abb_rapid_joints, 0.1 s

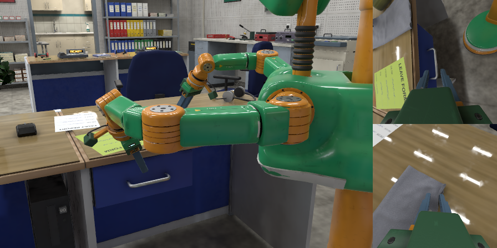R joints 123 69 -121 97 -104 66 -128, 470 -357 162, 52 -19 -84, -35 -94 -1, 23. L joints 89 33 -88 74 115 -69 -104, 436 38 124, 0 -56 -83, -64 64 -43, 30. Torso joints 579. Camera 67 771 476, 30 -91 -29, -95 -31 -1
T_ROB_R: MoveAbsJ [122.8,68.8,-121.3,97.3,-104.3,65.6,-128.1], vmax, fine, tool0;
T_ROB_R: g_MoveTo 22.5;
T_ROB_L: MoveAbsJ [89.1,32.9,-88.0,74.1,115.3,-69.2,-103.8], vmax, fine, tool0;
T_ROB_L: g_MoveTo 29.7;
Set_torso [578.9];

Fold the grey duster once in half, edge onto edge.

T_ROB_R: MoveAbsJ [125.0,71.5,-120.1,96.6,-103.3,66.9,-132.7], vmax, fine, tool0;
T_ROB_L: MoveAbsJ [89.1,33.0,-88.0,74.2,115.2,-69.1,-103.6], vmax, fine, tool0;
